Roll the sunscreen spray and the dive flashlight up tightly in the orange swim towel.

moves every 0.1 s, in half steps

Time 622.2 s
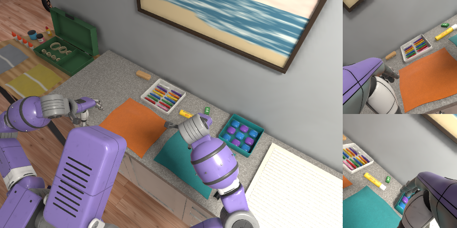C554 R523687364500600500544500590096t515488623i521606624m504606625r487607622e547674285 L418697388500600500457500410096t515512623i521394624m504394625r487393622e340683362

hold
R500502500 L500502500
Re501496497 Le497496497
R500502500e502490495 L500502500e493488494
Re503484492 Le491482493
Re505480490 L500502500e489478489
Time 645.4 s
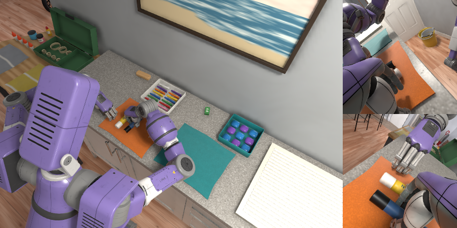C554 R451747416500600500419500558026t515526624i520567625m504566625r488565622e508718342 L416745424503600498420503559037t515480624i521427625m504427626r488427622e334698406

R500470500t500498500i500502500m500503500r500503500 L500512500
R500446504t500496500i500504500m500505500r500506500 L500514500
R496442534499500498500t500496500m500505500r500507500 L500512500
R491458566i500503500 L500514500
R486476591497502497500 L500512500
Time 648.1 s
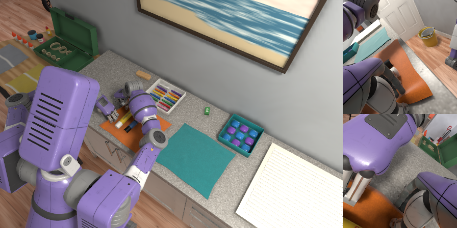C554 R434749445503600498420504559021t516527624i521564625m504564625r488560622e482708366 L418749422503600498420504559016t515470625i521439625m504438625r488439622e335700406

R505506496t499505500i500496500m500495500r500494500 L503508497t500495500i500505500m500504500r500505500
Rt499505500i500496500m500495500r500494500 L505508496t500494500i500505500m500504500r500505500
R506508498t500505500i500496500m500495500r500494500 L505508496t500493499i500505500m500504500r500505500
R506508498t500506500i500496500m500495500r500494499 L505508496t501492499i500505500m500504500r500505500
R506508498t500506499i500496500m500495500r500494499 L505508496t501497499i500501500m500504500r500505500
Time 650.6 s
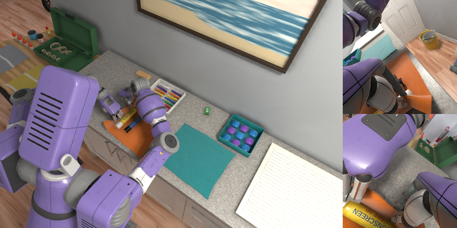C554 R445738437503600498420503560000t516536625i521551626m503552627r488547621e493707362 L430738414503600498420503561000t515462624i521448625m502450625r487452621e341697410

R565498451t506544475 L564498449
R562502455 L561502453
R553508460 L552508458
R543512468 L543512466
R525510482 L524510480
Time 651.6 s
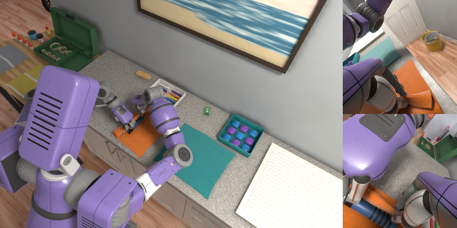C554 R459739426503600498420503560001t516536625i521551626m505552627r488547621e506710350 L444739403503600498420504561000t515462624i521448625m502450625r487452621e353700413

hold
L500502500t506459477
R502500499t503532484i498485492m500492494r499507502 L502502499t504471485i499514493m503504496r499494502
R506500498t500505497i500509500m499513500r499519502 L503502497t501498497i500492499m501488500r499479502
R507500495t498480500i500526500m499522499r499528501 L505502496t500522500i500474500m501477501r500470501
R513500490t497473500i497528500m500524499r500527500 L508500493t499528500m501476500r500478499
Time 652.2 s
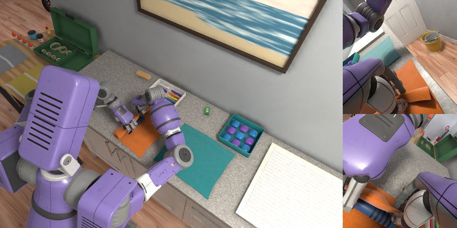C554 R460739426503600498420504560022t516529625i522566626m504567627r486569623e506710350 L445740402503600498420504560022t515470624i522432625m503434625r487429623e353700413

R518500485t498474500i497524499m500517498r501516499 L513500490t500527501i499478500m501482500r502489499
R524502480t500489499i498512499m500510499r501508499 L518500486t500511500i499491500m501489500r501493499
R530502478t501498500i500503500r501503499 L525502482i500497500m500495500
R534504476t501501500i501499500 L532504477t500499500
R535504474t500501500i501498500 L533502474i500501500e533496507
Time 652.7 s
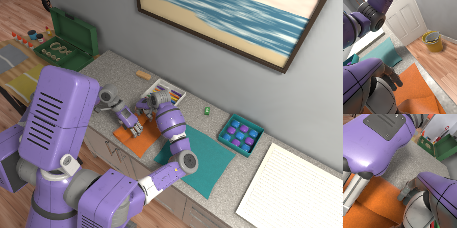C554 R467740420503600498420503560054t515512624i521582625m504581625r488581622e511711344 L451740398503600498420504561054t515488624i521419625m504419625r488419622e358701414

R533490474504500505500e529498465 L528488478504500505500
R521474483508500510500i500499500 L516474487509500512500
R493474505513500516500 L491476505513500516500
R465490526514500520500 L465488526516500519500
R449498539518500523500 L449492541517500521500
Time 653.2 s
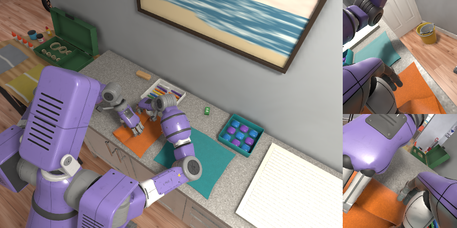C554 R466736421490599507421488560053t515513624i521581625m504581625r488581622e514713339 L449736399490599508421488560053t515488624i521419625m504419625r488419622e364694416

R449500539517500521500 L449494539515500522500
R467500526510500515500 L468498523510500515500
L487500510
hold
hold
hold
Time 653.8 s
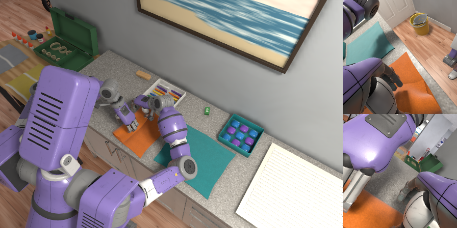C554 R460735426482597513422477559053t515513624i521581625m504581625r488581622e510717341 L443735404482597514422477559053t515488624i521419625m504419625r488419622e362691416

R496518501499500498500 L499516503499500498500
R493534505 L495532504
R493536505503500501500 L495536504501500502500
R498524501506502504500 L498524501504500505500
R510516492509502512500 L509516495511500513500
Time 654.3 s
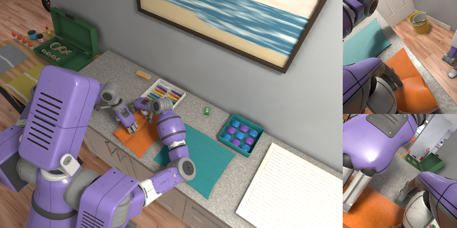C554 R459742427481597515423476559053t515513624i521581625m504581625r488581622e509720340 L442741404481597514423476559053t515488624i521419625m504419625r488419622e361694416

R515512488514500520500 L515512488516500519500
R515514488518498525500 L517512489518500523500
R512514491518500523500 L512512491518500523500
R507510497512500515500 L505510496512500515500m500500501
hold
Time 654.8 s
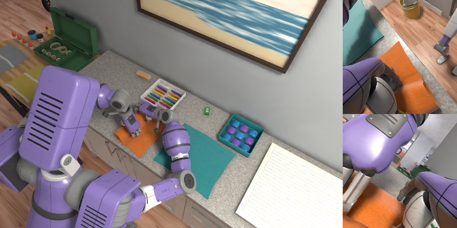C554 R461744425465590527429456554053t515513624i521581625m504581625r488581622e509728331 L445744403465590527429456554053t515488624i521420625m504420625r488419622e374691416

hold
Rm500499500
L500502500
R502502499497500499500 L502502499i500499500m501499500e498496501
R513502490493500492500t500500501 L512504491493500492500m501498500e500500500
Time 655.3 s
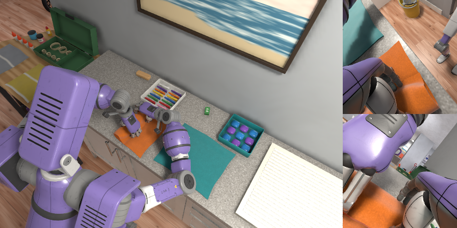C554 R461744424465590526428456554053t515513624i521581625m504581625r488581622e509728331 L445744402465590527428456554052t515488624i521420625m504420625r488419622e374691416

R526500479487500484500 L525504482487500484500
R538498470486500480500 L536502471484500481500
R542498469486500482500 L541496467487500484500
R543498468485500484500t500500499 L543496466487500484500m499500500
R545496467485500484500 L543494468486500482500t501498501m499501500
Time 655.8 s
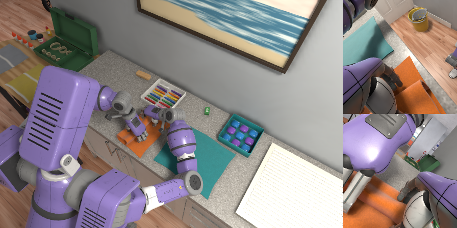C554 R472743417479597516423474558053t515513625i521582625m504581625r488581622e516722328 L455743395480597516423474558055t514489624i521419625m504418625r488419622e376694416

R543492466486500482500 L543492468485500482500
R543490466486500482500i500498500e525466488 L543492466486500482500
R542492469485500482500e524466491 L541492467487500484500t501498500
R535490474485500484500 L535490474487500484500
R509478495 L510478494t501498500
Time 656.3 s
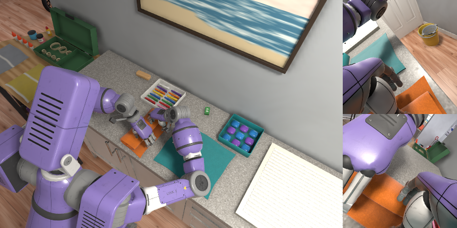C554 R482741409494600505421492560052t515513624i521580625m504580625r488581622e522714325 L466741387493600505421492560053t515487625i521419625m504419625r488419622e379699415

R479468517499500498500 L479468517499500496500
R447474540503500503500i500501500 L449474539503500501500t500500499
R433490549 L435490549504500505500e438484507
R452498538501500504500 L452498538t499501500e457488504
R481500516
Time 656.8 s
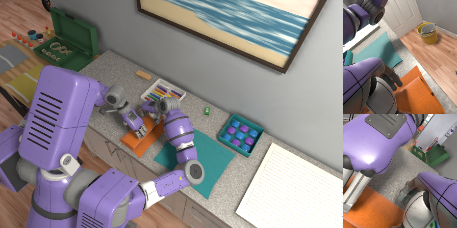C554 R471737417492599506421490560053t515513624i521581625m504580625r488581622e517714335 L454737395492599506421490560053t515487624i521419625m504419625r488419622e369696416

hold
hold
hold
hold
hold
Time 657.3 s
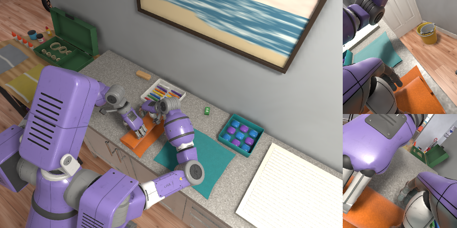C554 R471737417491599506421489560053t515513624i521581625m504580625r488581622e517714335 L454737395492599506421490560053t515487625i521419625m504419625r488419622e369696416

hold
R465494526496502495500t500504500i500497500m500496500r500497500 L465492526496502495500t500497500i500503500m500503500r500503500
R436492551495502491500t500506500m500498500r500496500 L434488551493502492500t500495500m500502500r500504500
R433510549495500491500t501518498i500490499m500495499 L434510551t501482497i500510499m500505499
R466536524499500496500t500502500i500499500m500499500 L467536526t500499500i500501500m500501500
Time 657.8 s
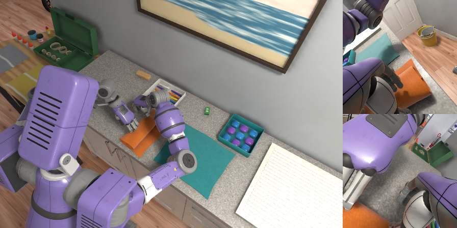C554 R461738425496600503421495561037t516524623i521574625m504577625r488578622e510712345 L444738403496600503421495561037t515477624i521425625m504423625r488422622e358697415

R510530494503502503500t500497500i500501500 L509532495501502504500t500503500i500500501m500501500
R537508473507502506500t499492501i500503500 L537508473505500507500i500497501
R548498462507500508500t499493501i500501500 L548498462507500508500t500503500i500499500e557486508
R548502462505498509500 L548500462507500508500
R546504465505500509500t499495501 L545500466507500508500
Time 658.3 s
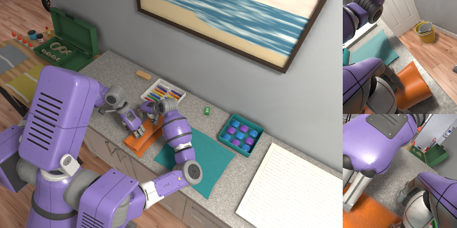C554 R470740418490599508422488561045t515517624i521577625m504577625r488578622e515716336 L453740396490599508422488561045t515483624i521424625m504423625r488423622e367697415

R545504466505500507500 L543502466505500507500i500499500
R545506466 L543504466
R545510466 L543508466500500500500
R549508462492500490500t499497500 L548506462492500490500
R556502457485500482500 L554504457486500480500m501500501
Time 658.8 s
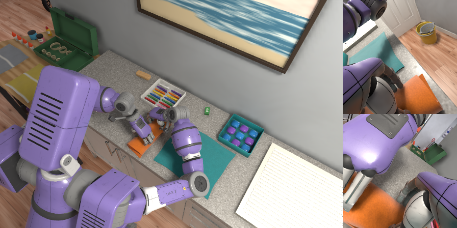C554 R482741409492600507422490561047t515515625i521577625m504577625r488578622e521716325 L465741387492600506421490561045t515483624i521423625m504423625r488423622e379698415

R557498454484500481500 L555502455484500481500
R557498454488500485500t500501500 L555500455488500485500e534516489
R556504457493500492500t500502500i500499500 L554504457495500491500m500500499
R556510457 L554508457
R552514458e519488454 L551512461m499500500
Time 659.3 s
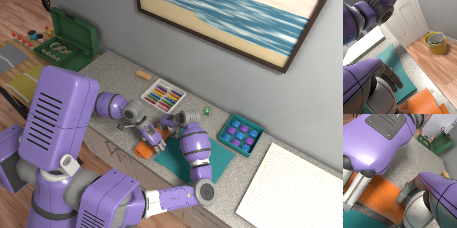C554 R496740398501600500421501562046t515516625i521576625m504576625r488577622e526711316 L479741376501600499421501561045t514483624i521423625m505423625r488423622e389702412

R548508462t500501500e518486457 L548508462
R533482474i499500501e513482473 L533480474500500500500
R516456487501500502500 L516452487501500502500t501500501
R505460496 L506458498
R500484500 L500484500
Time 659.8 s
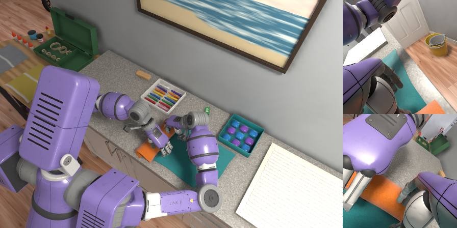C554 R502735393500600500421500562045t515516625i520576626m504577625r488577622e529707310 L485735371500600500421500561045t515483625i521423625m504423626r488423622e398698410

hold
hold
Lt500500499
R499498498i501501500m500501500r500501500 L497498499t500501499m500499500r500499500
R499476486500506500500t500494500i501507500m500507500r500506500 L477476501502492499500t500507500i500494500m500494500r500494500
R500444466500516500500t500488500i500512500m500512500r500512500 L447444501502482499500t500512500i500488500m500488500r500488500
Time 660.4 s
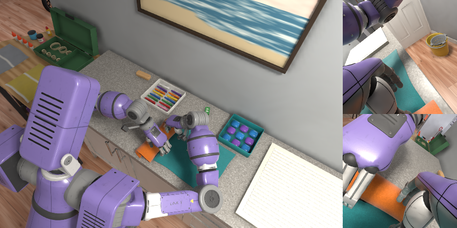C554 R502732391500600500423500564052t515514625i521580626m504581625r488581622e530706310 L482732371500600500419500559052t515487625i521420625m504420626r488419622e397698410

R499424453500524500500t500486500i500514500m500513500r500513500 L425424501500476500500t500514500i500486500m500487500r500487500e436454529
R498420451500526500500i500509499 L421418501498476501500i500491500
R499422453500524500500 L423420502498476501500
R499422453500524500500 L424422504501476502500
R498448468498516501500 L447448501501484502500
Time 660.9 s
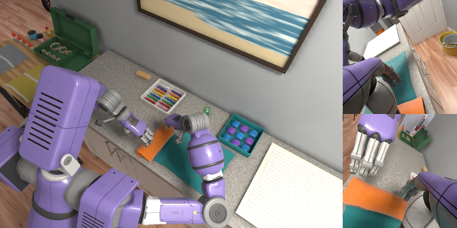C554 R502712379501600501439500579075t515501625i521592625m504591625r488592622e533696298 L463712372501600501408500540075t515498624i521409626m504409626r488408622e380686416

R499478486 L476476499
hold
hold
hold
hold
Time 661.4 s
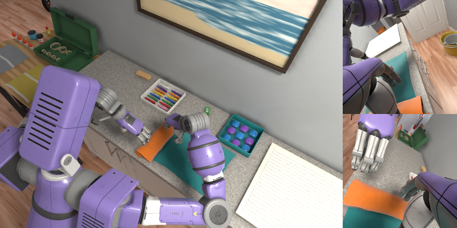C554 R502711378500600500439500580075t515501625i521592625m504591625r488592622e534695297 L461710371500600500408500539075t515499624i521408626m504409626r488408622e378684417

hold
hold
hold
hold
hold
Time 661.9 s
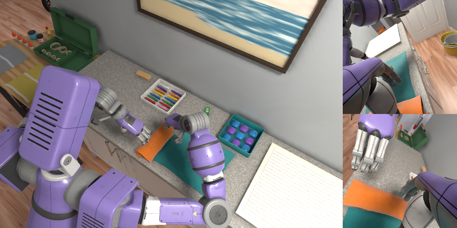C554 R502711378500600500439500580075t515501625i521592625m504591625r488592622e534695297 L461710372500600500408500539075t515499624i521408626m504409626r488408622e378684417

hold
hold
hold
hold
hold
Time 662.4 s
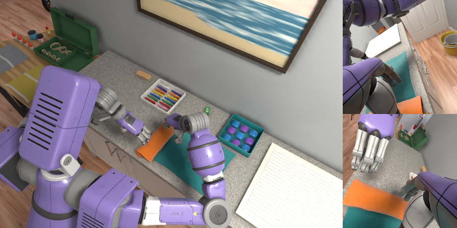C554 R502711378500600500439500579075t515501625i521592625m504591625r488592622e534695297 L461710372500600500408500539075t515499624i521408626m504409626r488408622e378684417

done
